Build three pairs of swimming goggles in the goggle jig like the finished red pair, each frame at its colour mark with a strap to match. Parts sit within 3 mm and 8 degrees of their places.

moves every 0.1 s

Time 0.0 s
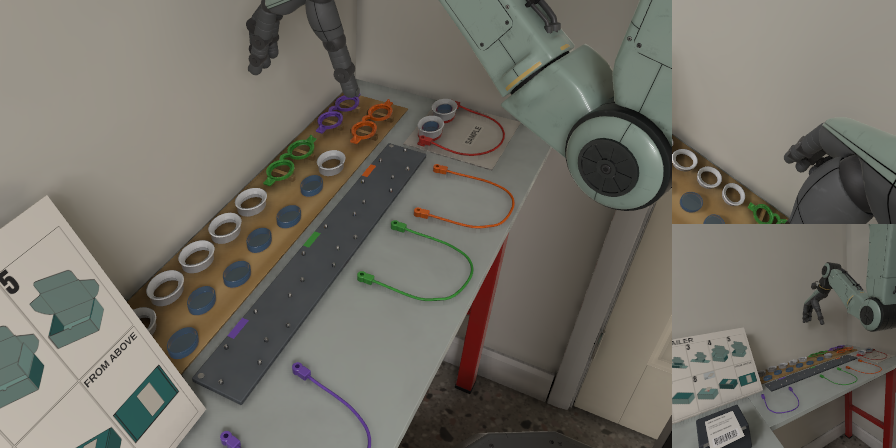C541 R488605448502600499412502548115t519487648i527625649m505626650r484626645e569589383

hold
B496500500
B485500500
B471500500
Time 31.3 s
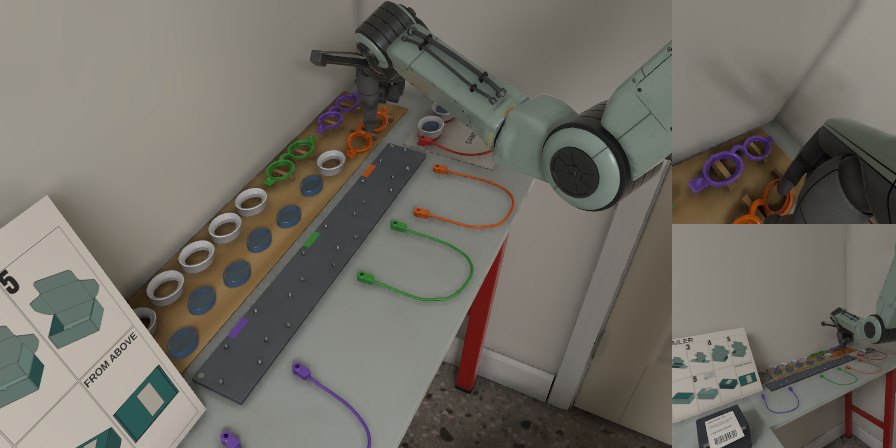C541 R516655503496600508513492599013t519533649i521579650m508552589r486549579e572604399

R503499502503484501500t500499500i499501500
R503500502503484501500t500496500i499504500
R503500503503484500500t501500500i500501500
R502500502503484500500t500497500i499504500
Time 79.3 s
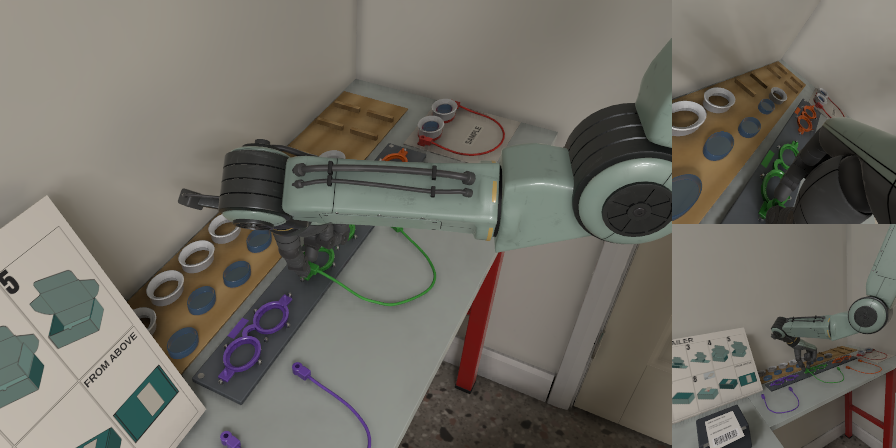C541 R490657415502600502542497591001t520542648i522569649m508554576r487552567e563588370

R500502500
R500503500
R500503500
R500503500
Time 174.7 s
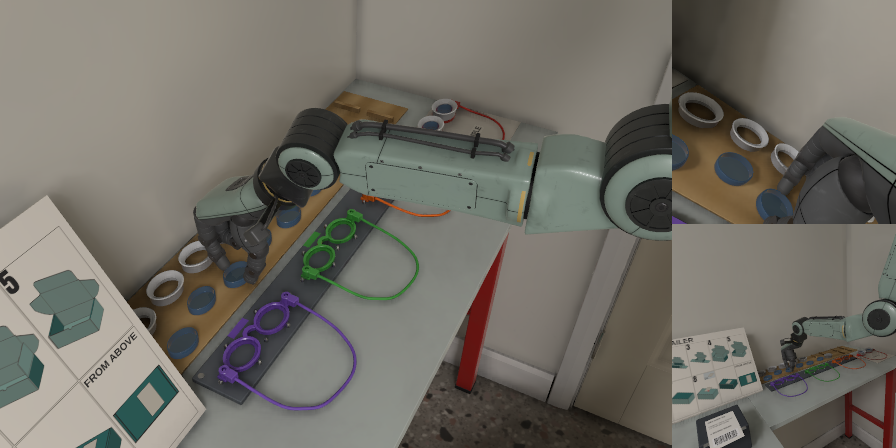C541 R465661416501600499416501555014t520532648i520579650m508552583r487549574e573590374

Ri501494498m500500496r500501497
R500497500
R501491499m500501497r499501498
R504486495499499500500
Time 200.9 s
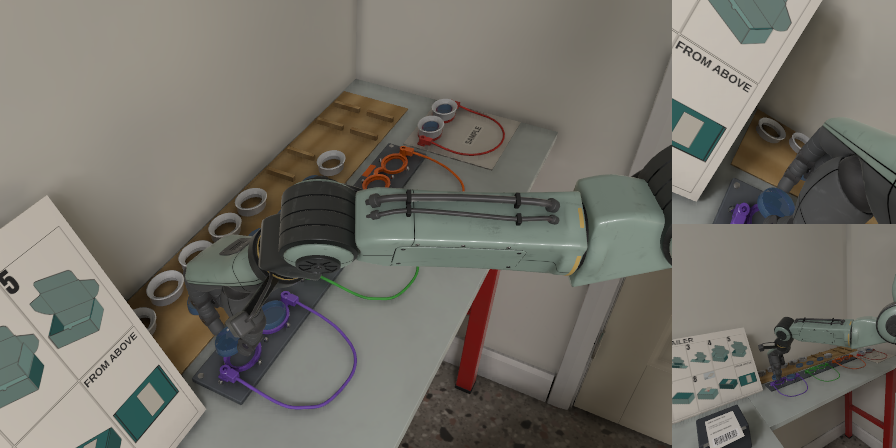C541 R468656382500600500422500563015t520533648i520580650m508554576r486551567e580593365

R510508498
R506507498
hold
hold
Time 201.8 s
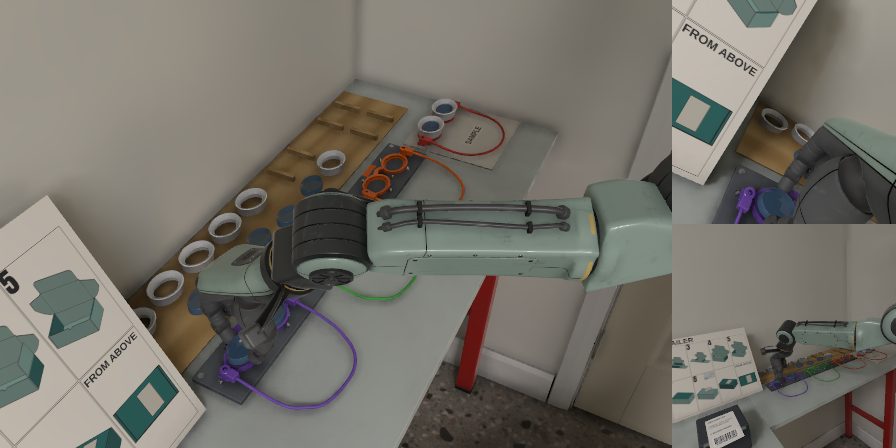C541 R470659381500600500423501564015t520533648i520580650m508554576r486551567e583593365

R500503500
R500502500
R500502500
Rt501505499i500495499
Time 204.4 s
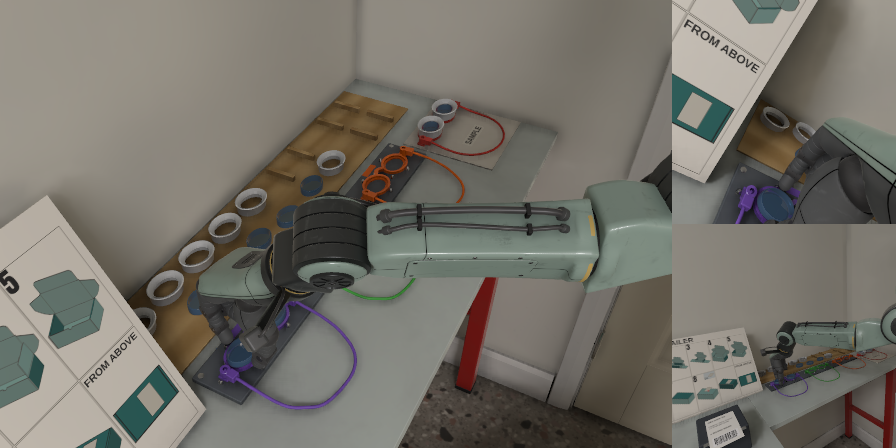C541 R470660381500600500423501564021t520528648i520585650m508551588r486549579e583593365

R500497500m500501501
R500494500m500501501
R499494501
R499495501
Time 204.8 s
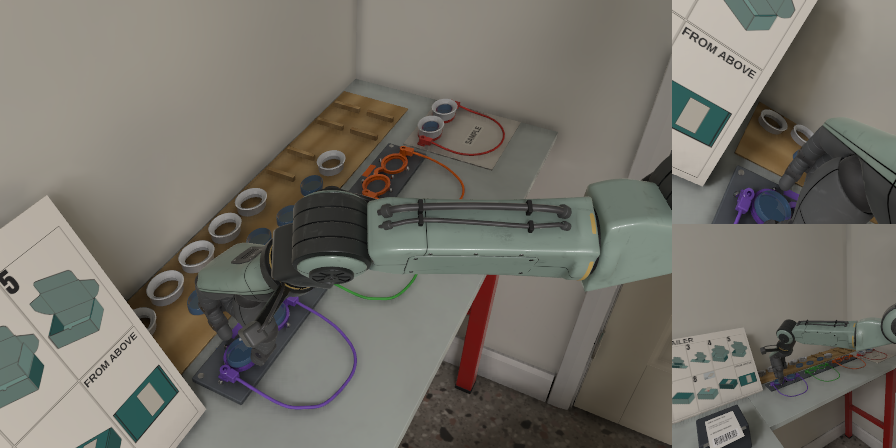C541 R470658381500600500423500564021t520528648i520585650m508552589r486549579e583593365

hold
R500499500
Ri500498499
Rt500504500i500494500
Rt500507500
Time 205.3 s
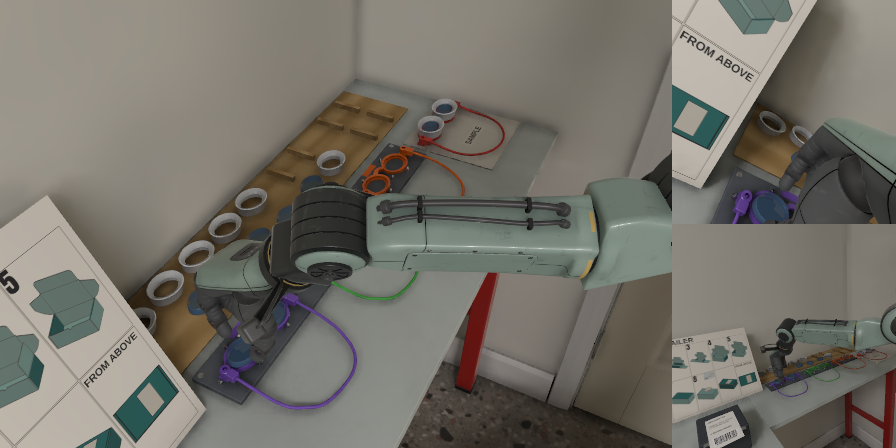C541 R470657382500600500423501564021t520528648i520584650m508552589r486549579e583593365

Rt500504500
Rt500504500i501495500
Rt500503500i501495500
hold
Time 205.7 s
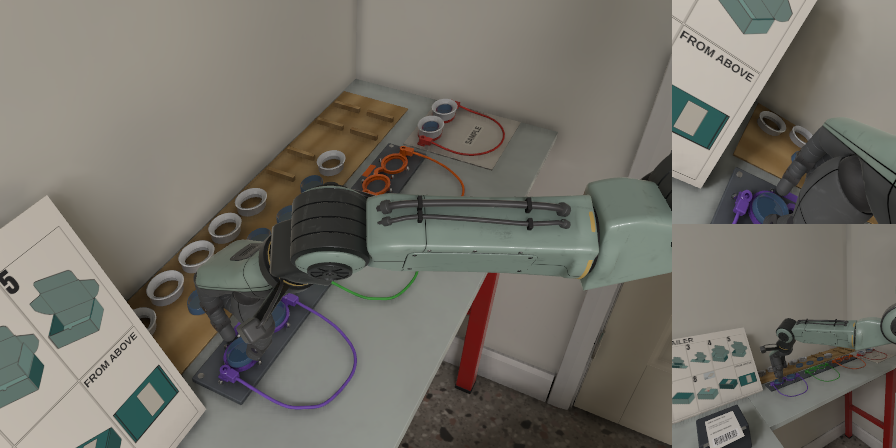C541 R470657382500600500423501564011t520535649i521577650m508552589r486549579e583593365

Rt500501500i500497499
Rt500507498i501491497m500500498r500500498
Rt499501500i499500500m499500500r500500501
Rt500502500i500499500r500500501
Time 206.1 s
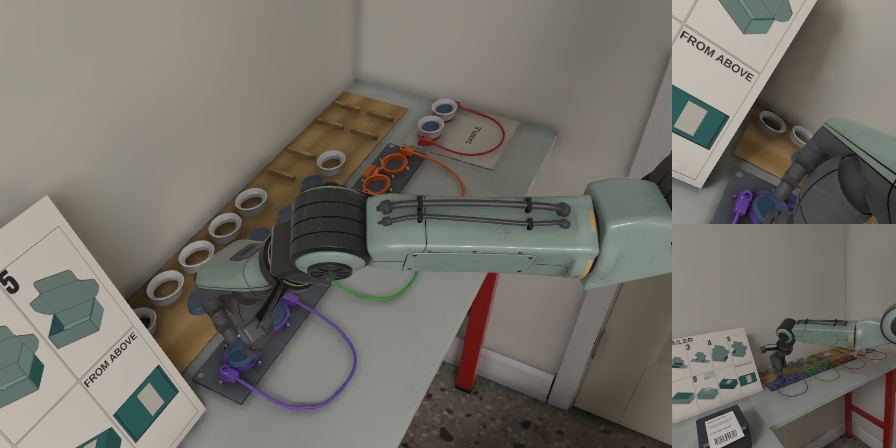C541 R470657382500600500423501564004t520539648i522570649m508552588r486549578e583593365

Rt500505499i500496499m500500498r500500498
Rt500499501i500502501m500500501r500499500
Rr500500501
R500502500m500500502r500500502
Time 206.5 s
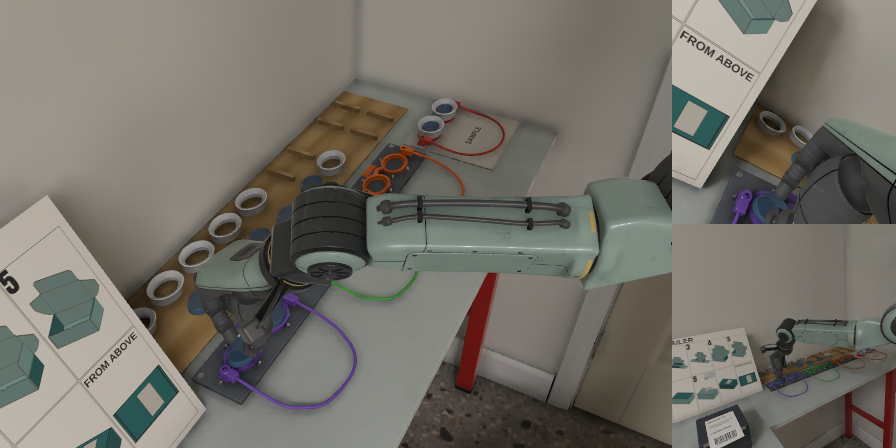C541 R470657382500600500423501564005t520539649i521573650m508552589r486548579e583593365

R500505500t500499500
R500507500
R500508500
R501510500
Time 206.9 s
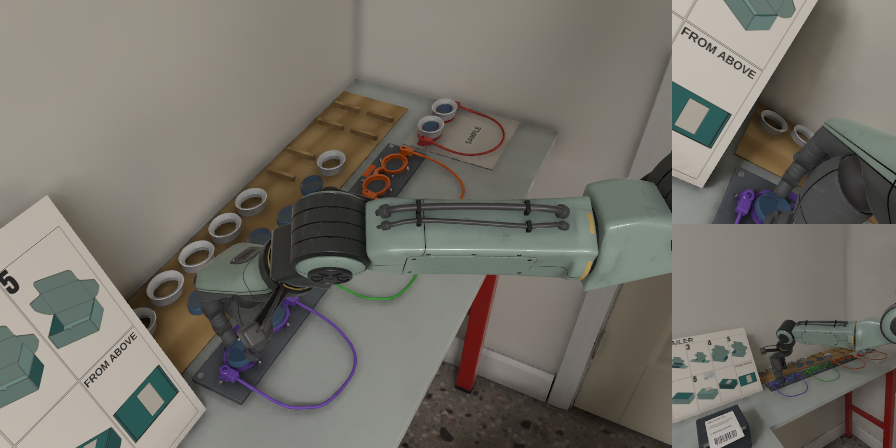C541 R470658382500600500423500564007t519537649i521574651m508552590r486549580e582593365

R501512500
R501514500i500500499
R502515501i499500499
R502516501t501505499
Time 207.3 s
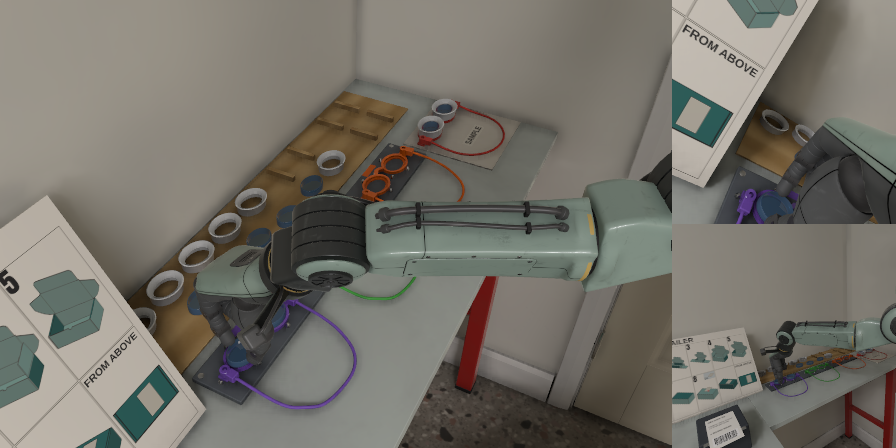C541 R469659381499600500423500564012t519533649i521576650m508552590r486549580e582593365

R502515501i500497500
R502516501t502510498i501493499m500500498r500500498
R502517501m500500497r500500497
Rm500500496r500500497
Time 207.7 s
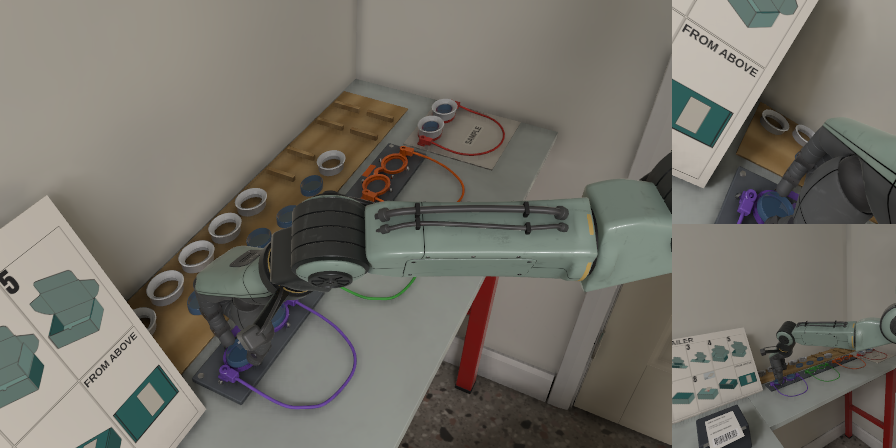C541 R469659381499600499423500564013t518532649i521576650m508553589r486549579e582593365

R502518501r500500497
Rm500500498
hold
hold
R503515500
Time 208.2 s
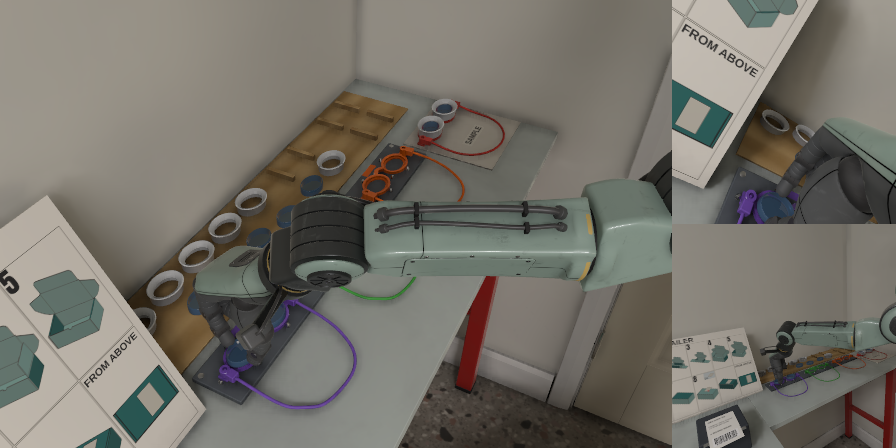C541 R469659381500600499423500564013t518532649i521576650m508553585r486549575e581593365

R503511500m500500499r500501499
R502509501m500500498
R502507501t501508499i501495499m500500499
Rt500503500i500498500r500499500
Rt500499500i500501500m500500501r500499501
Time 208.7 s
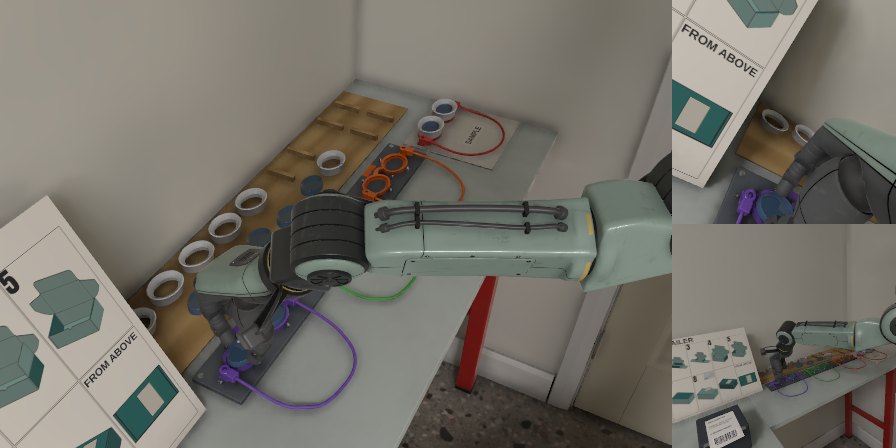C541 R469659382500600500423500564013t519532649i521576650m508553584r486549574e582593365

hold
Rt500499500i500501500m500500501
Rt500499500i500502500
Rt499498500i499504500
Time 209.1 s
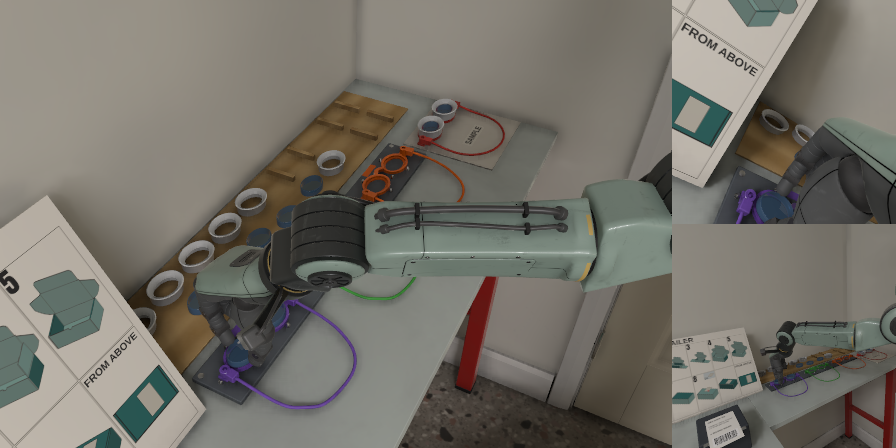C541 R469659382499600500423500564016t519529649i521577650m508553585r486549575e582593365

Rt500494499i498510500m500500501r500500501
Rt500494499i498512500m500500502r500500503
Rt501496500i498513501m500500503r500500503
Rt501500500i498514501r500500503
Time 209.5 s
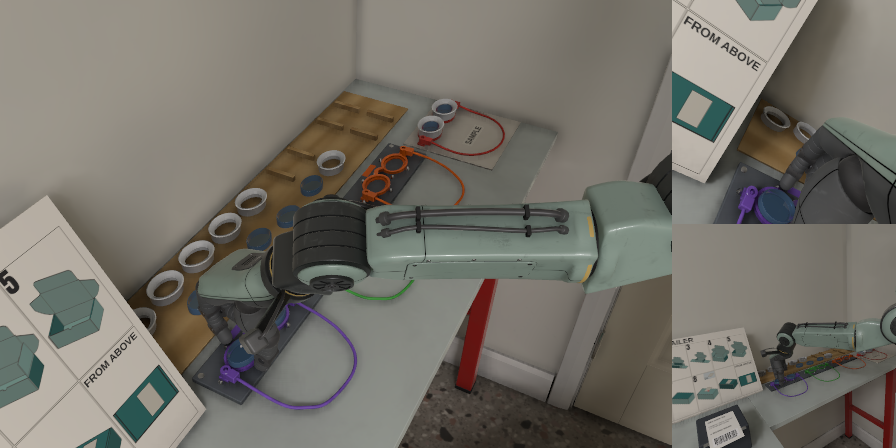C541 R470661382500600500423500564028t518523649i519588650m508553588r486548578e583593365

Rt501502500i500502500m500500502
Rt501504500i500497500
Ri500495500
Rt501504500m500500501
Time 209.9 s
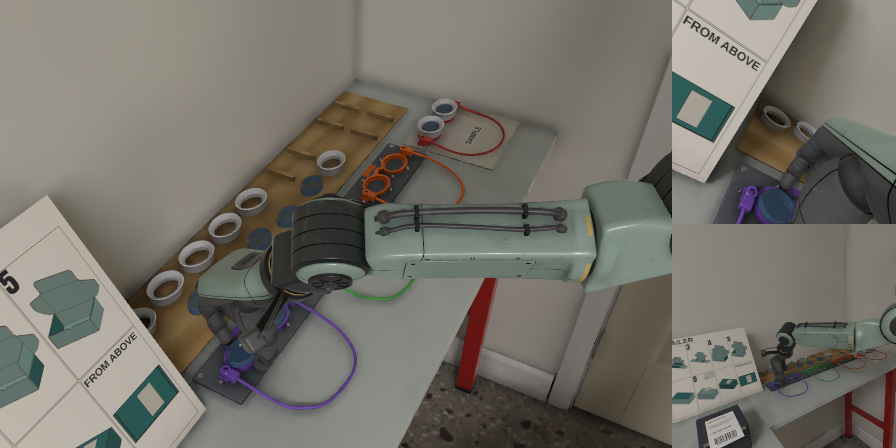C541 R470661382501600499423501564026t519524649i519587650m508553589r486548579e582593365

Rt501504500i500498500
Rt501505500
Rt501503500
Rt501506499i501496499m500500499r500500499
Rt501507499i501494499m500499496r500500496
hold
R499500500m500500496r500500496
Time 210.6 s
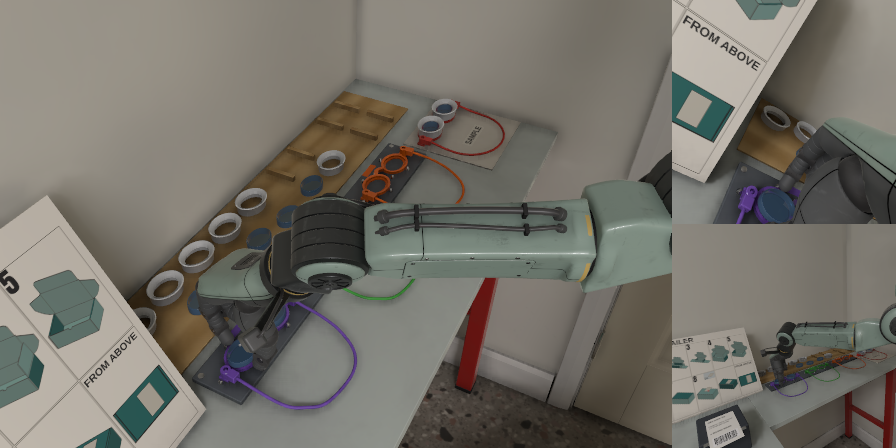C541 R470661382501600499423501564022t519526649i520583649m508552586r486549576e582593365

R499493501500500500500t500507499i500497500m500500496r500500497
R500487503t500505499i500498500m500500496r500500497
R503487515500501500500t500496500i499505501m500500506r500500506
R506490528t500494501
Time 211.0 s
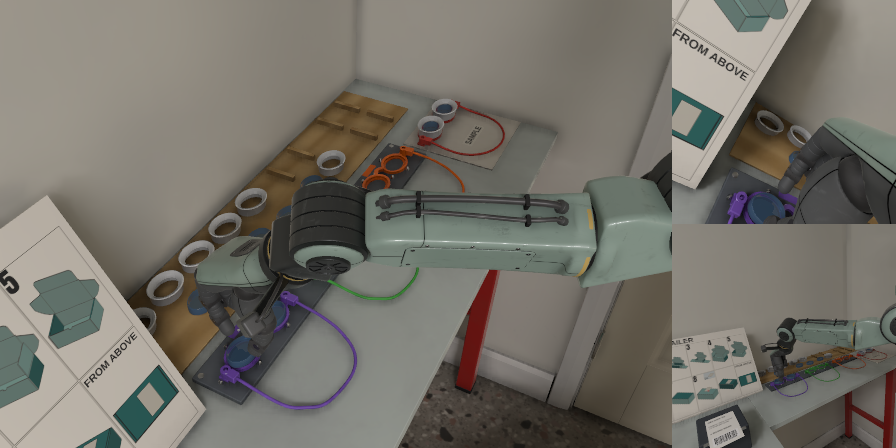C541 R470656385501600499423501564016t520532648i520581649m508552583r486548574e583593365

R499502493500499500500r500500506
hold
hold
hold
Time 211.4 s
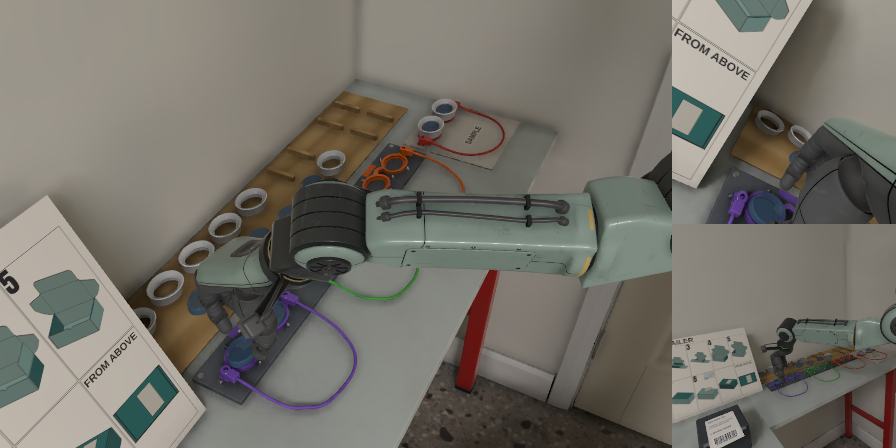C541 R470657383501600500423501564024t520526649i520586650m508552590r486548580e583593365

R500500500
R500499502
R501497508
R502495515
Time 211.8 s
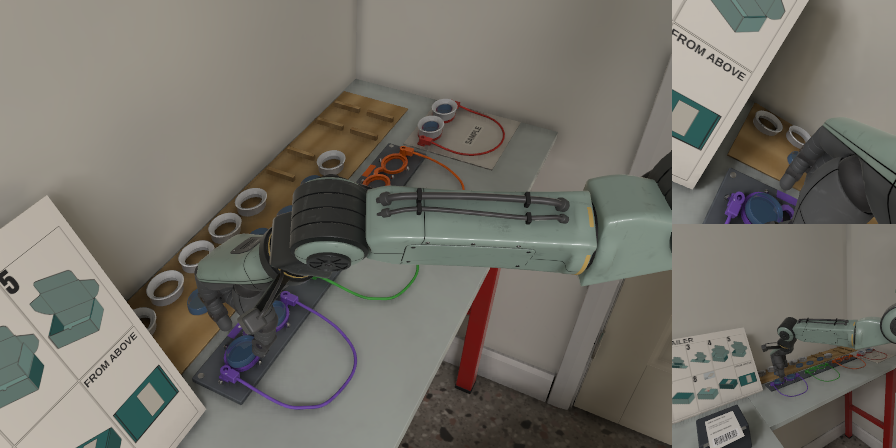C541 R470656384501600499423501564024t520526649i520586650m508552590r486548580e583593365

R504496524500501500500
R505498532
R506499535
R506500535
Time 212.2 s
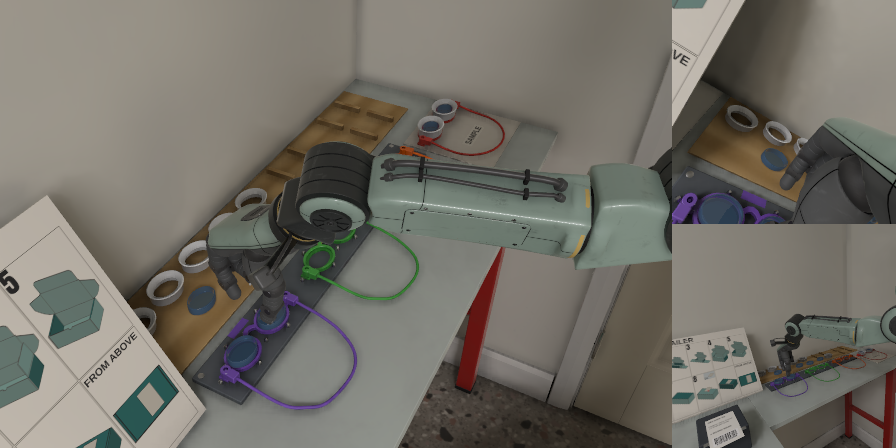C541 R472655397501600499423501564024t520526649i520586650m508552590r486548580e584593367

R506501534501501500500
R506500534
R507499534500501500500
R507499535
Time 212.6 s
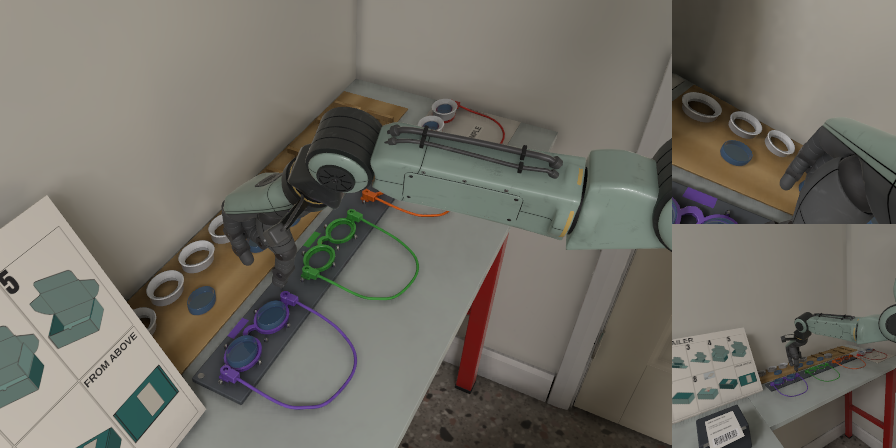C541 R475655412501600499424501565024t520526649i520586650m508552590r486548580e583593370

R506500534501501500500
R505500533
R505500533
R506501534500501500500
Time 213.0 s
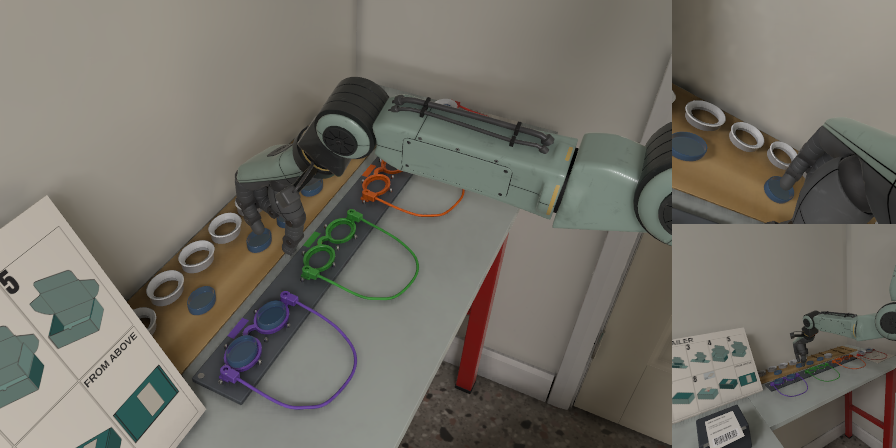C541 R477655428501600499425501566024t520526649i520586650m508552590r486548580e581592373

R507501533
R506500532501501501500
R505502527
R504502521
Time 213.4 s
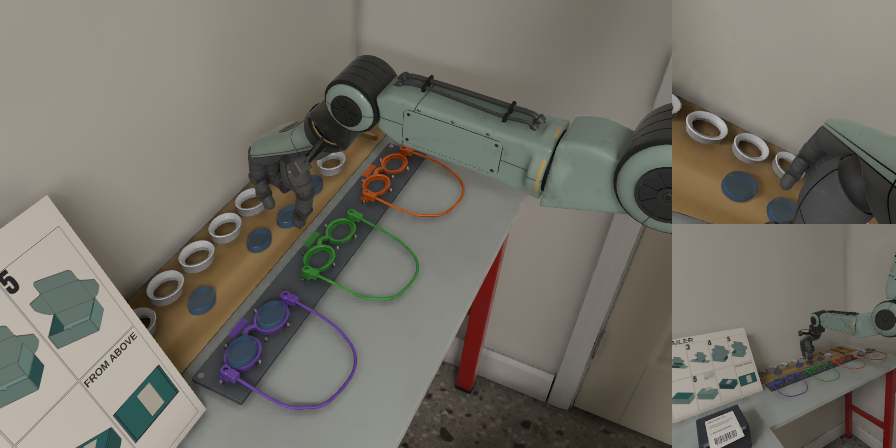C541 R480656440500600499425501567024t520526649i520586650m508552590r486548580e579591378

R503502515
R502502510
hold
hold
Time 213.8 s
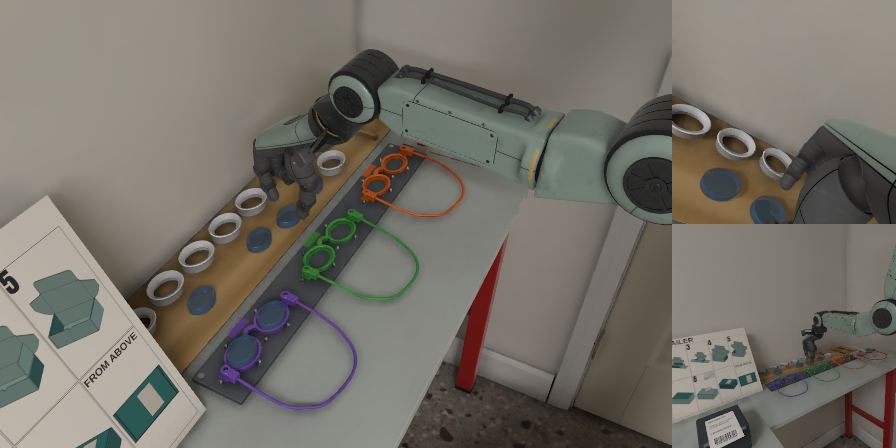C541 R481657446500600499425501567024t520526649i520586650m508552590r486548580e578591380

hold
hold
R500501500500501499500
R501503500
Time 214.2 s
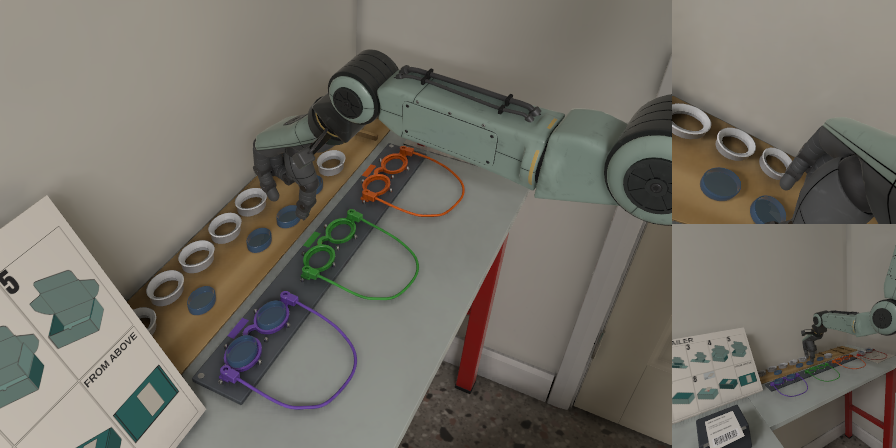C541 R481657446501600500426501567024t520526649i520586650m508552590r486548580e577591380

R501504500500501500500
R501505500
R500506500
R500506500
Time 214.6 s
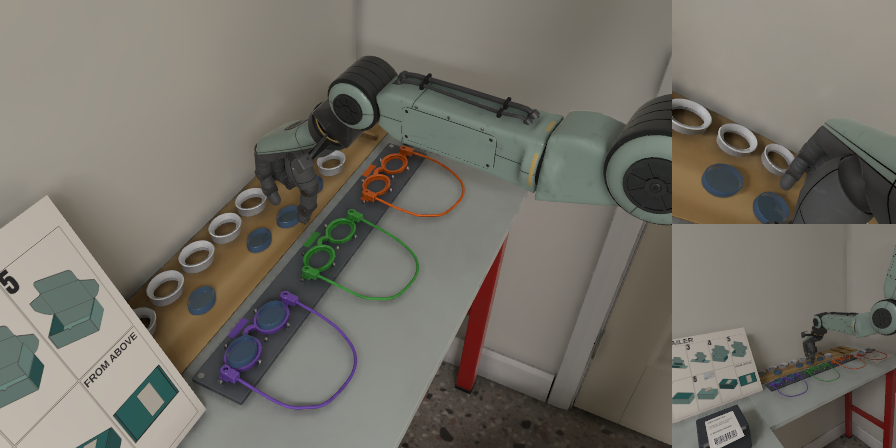C541 R481659446501600499426501568024t520526649i520586650m508552590r486548580e577591380

R500505500
R500505500
R500504500
R500503500
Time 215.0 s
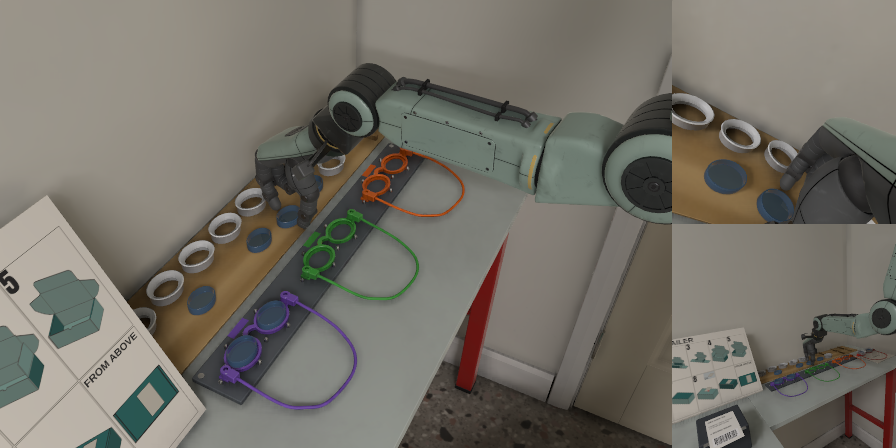C541 R481661446501600499426501568024t520526649i520586650m508552590r486548580e577591380

R500502500
R499502500
hold
R500500500
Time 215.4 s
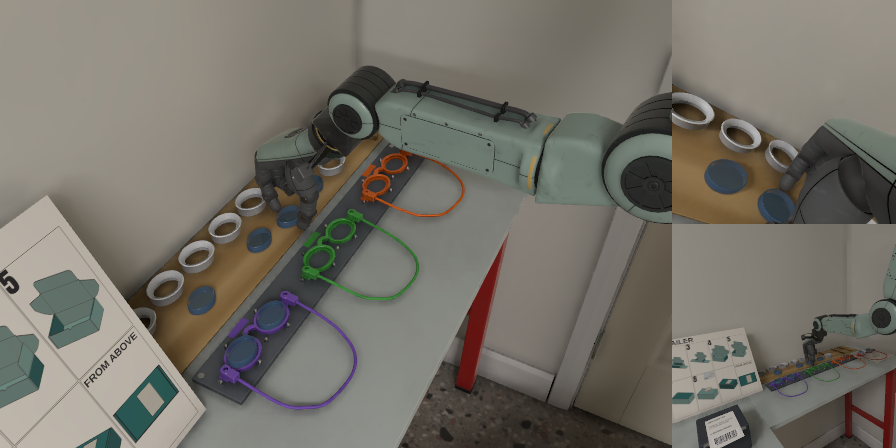C541 R481662446500600500426501568024t519526649i520586650m508552590r486548580e577591380

hold
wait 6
Rt500503500i500499500
Rt500507500i501496500
Rt500502500i501495500
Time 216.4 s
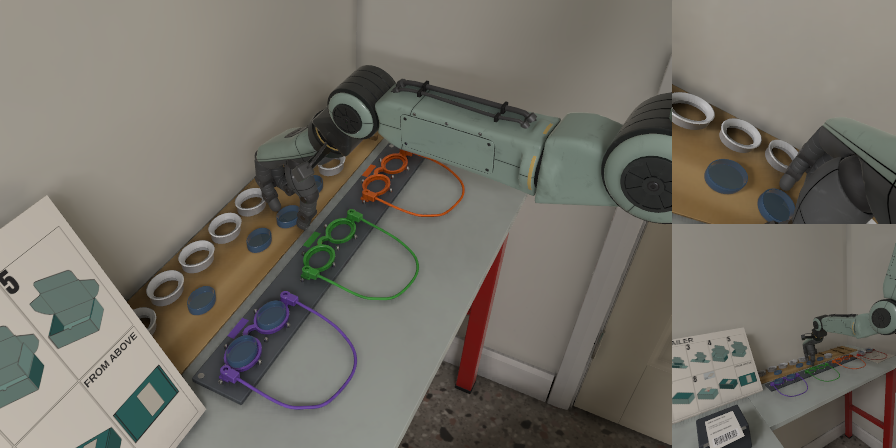C541 R481662446501600500426501568023t519527649i520586650m508552590r486548580e577591380

R500501500
Ri500495500
Ri500495500
Ri500495500
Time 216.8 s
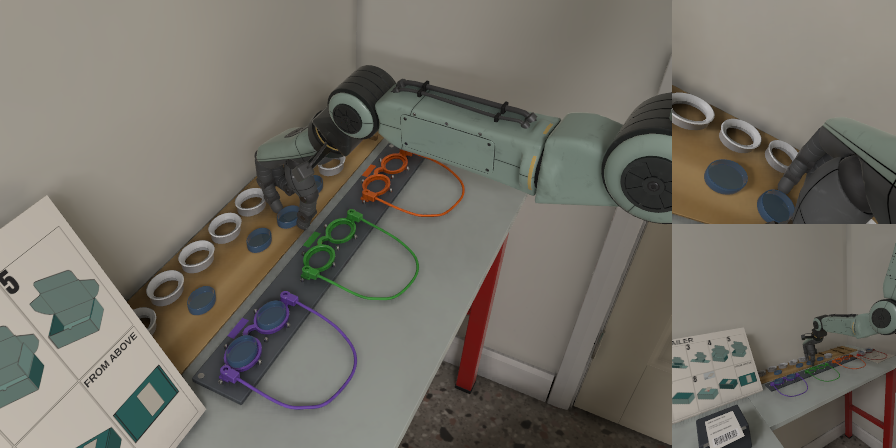C541 R481662446500600500426501568021t519526649i520580650m508552590r486548580e577591380

Ri500494500
Ri501494500
R501501500500500499500i501494500
Ri501493499
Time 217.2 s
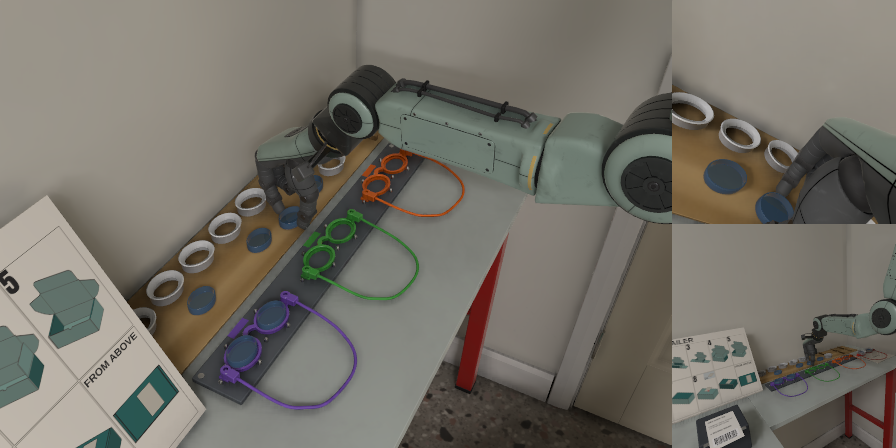C541 R481661446501600500426501568018t519527649i521576651m508552590r486548580e577591380

R500501500499500499500t500505499i500496499m499500499
R499500500498500498500t501509499i501493498m500500498r500500498
Rt500504499i500497499m500500499r500500499
Rt500499500i500501500m501500501r500500501
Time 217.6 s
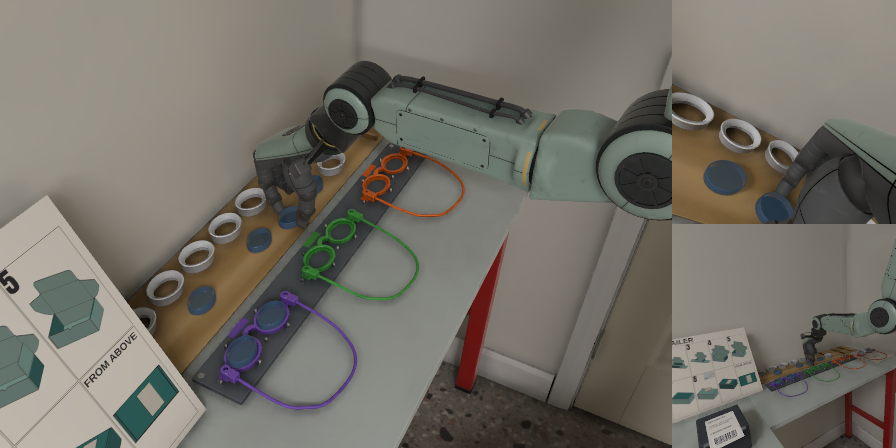C541 R481661446502600498426503568018t519527649i521575651m508552589r486548579e576590381

R500500500m500500501r500500501
Rt500499500i500502500m500500501
Rt500498500i500502500
Ri500502500
Rt500495500i499505500
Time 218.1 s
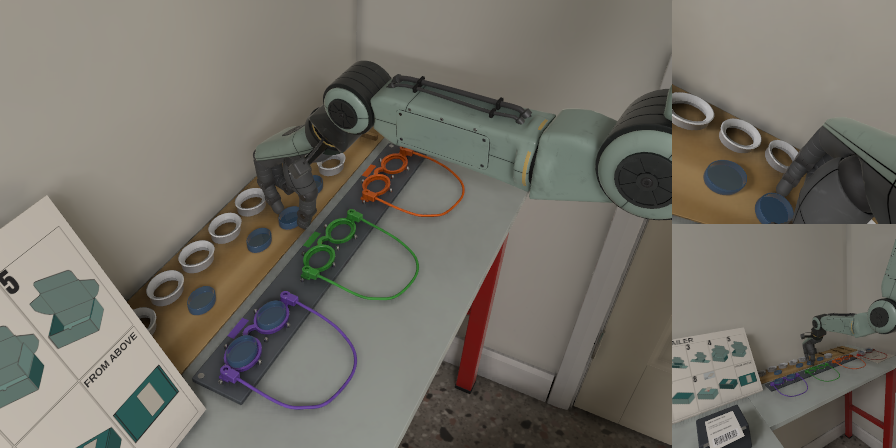C541 R481661446503600498426503568020t519525649i521577651m508552590r486548580e576590381

Rt500497500i499506500
Rt500499500i499506500
Rt500501500i500502500
Rt500502500i500499500
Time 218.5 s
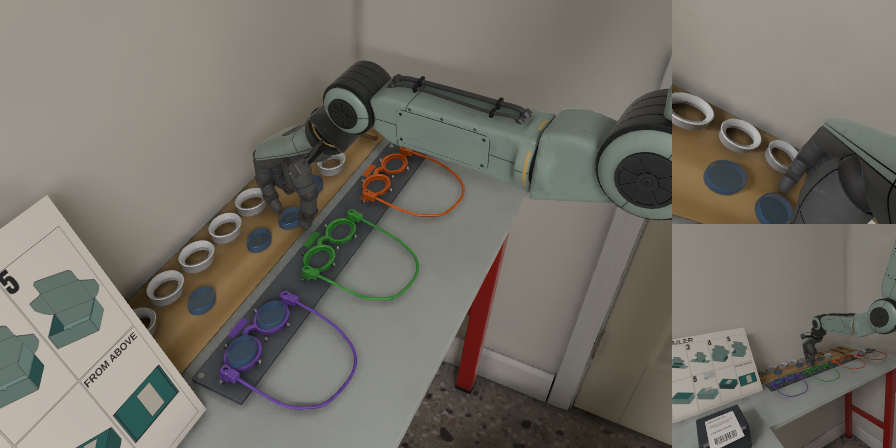C541 R481661446503600498426503568026t519522649i520582650m508552590r486548580e576590381

Rt500503500
Rt500503500
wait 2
Rt500501500
hold
R500501500
Rt500502500i500497500
Rt500505500i500494500
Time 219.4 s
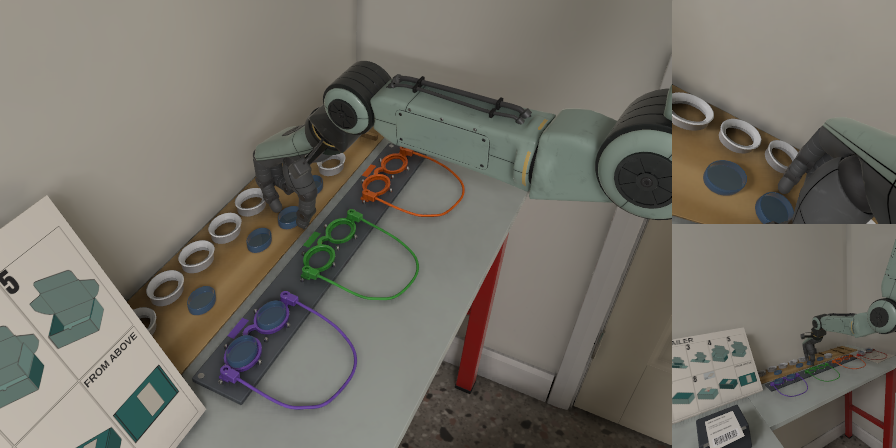C541 R481661447502600498426503568021t519526649i520581651m508552590r486548580e576590381

Rt500507500i501493500
Rt500507500i501492500
Rt500503499i501495499
Rt500507498i501491497m500500497r500500498
